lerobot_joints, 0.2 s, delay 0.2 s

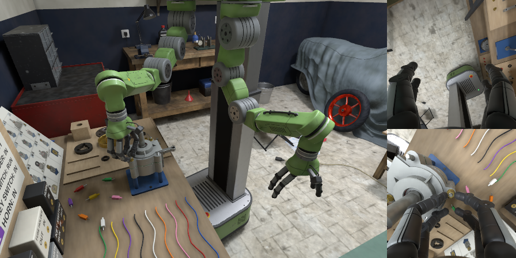R joints -39 56 4 44 133 131 139, 554 185 163, -1 0 -100, 85 53 0, 11, tips 19 -14 146, 18 13 146, -18 14 146, -18 -13 146. L joints 85 -16 49 79 59 -146 122, 114 573 70, 0 0 -100, 85 -53 0, 126, tips 18 74 147, 18 -74 147, -18 -74 147, -18 74 147. Torso joints 718. Base. Camera 693 832 645, -47 -71 -52, -83 55 -1
{"right_j1.pos": -38.7, "right_j2.pos": 55.9, "right_j3.pos": 4.0, "right_j4.pos": 44.0, "right_j5.pos": 132.7, "right_j6.pos": 131.0, "right_j7.pos": 139.1, "right_grip.pos": 9, "right_thumb_x.pos": 18.6, "right_thumb_y.pos": -13.9, "right_thumb_z.pos": 145.6, "right_index_x.pos": 18.4, "right_index_y.pos": 13.3, "right_index_z.pos": 145.9, "right_middle_x.pos": -18.4, "right_middle_y.pos": 13.6, "right_middle_z.pos": 146.4, "right_ring_x.pos": -18.4, "right_ring_y.pos": -13.3, "right_ring_z.pos": 146.2, "left_j1.pos": 85.1, "left_j2.pos": -15.6, "left_j3.pos": 48.9, "left_j4.pos": 78.6, "left_j5.pos": 58.6, "left_j6.pos": -145.8, "left_j7.pos": 121.7, "left_grip.pos": 100, "left_thumb_x.pos": 18.4, "left_thumb_y.pos": 74.0, "left_thumb_z.pos": 146.6, "left_index_x.pos": 18.4, "left_index_y.pos": -74.1, "left_index_z.pos": 146.5, "left_middle_x.pos": -18.4, "left_middle_y.pos": -74.1, "left_middle_z.pos": 146.5, "left_ring_x.pos": -18.4, "left_ring_y.pos": 74.1, "left_ring_z.pos": 146.5, "t1.pos": 718.1, "forward.pos": 0.0, "left.pos": 0.0, "turn_left.pos": 0.0}

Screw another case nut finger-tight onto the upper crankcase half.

{"right_j1.pos": -38.9, "right_j2.pos": 58.4, "right_j3.pos": 3.4, "right_j4.pos": 39.8, "right_j5.pos": 135.0, "right_j6.pos": 127.1, "right_j7.pos": 121.2, "right_grip.pos": 14, "right_thumb_x.pos": 18.6, "right_thumb_y.pos": -17.1, "right_thumb_z.pos": 146.4, "right_index_x.pos": 18.4, "right_index_y.pos": 16.4, "right_index_z.pos": 146.7, "right_middle_x.pos": -18.4, "right_middle_y.pos": 16.4, "right_middle_z.pos": 146.5, "right_ring_x.pos": -18.4, "right_ring_y.pos": -15.0, "right_ring_z.pos": 146.5, "left_j1.pos": 85.0, "left_j2.pos": -15.5, "left_j3.pos": 48.9, "left_j4.pos": 78.6, "left_j5.pos": 58.6, "left_j6.pos": -145.7, "left_j7.pos": 121.7, "left_grip.pos": 100, "left_thumb_x.pos": 18.4, "left_thumb_y.pos": 74.0, "left_thumb_z.pos": 146.6, "left_index_x.pos": 18.4, "left_index_y.pos": -74.1, "left_index_z.pos": 146.5, "left_middle_x.pos": -18.4, "left_middle_y.pos": -74.1, "left_middle_z.pos": 146.5, "left_ring_x.pos": -18.4, "left_ring_y.pos": 74.1, "left_ring_z.pos": 146.5, "t1.pos": 718.1, "forward.pos": 0.0, "left.pos": -0.1, "turn_left.pos": 0.0}
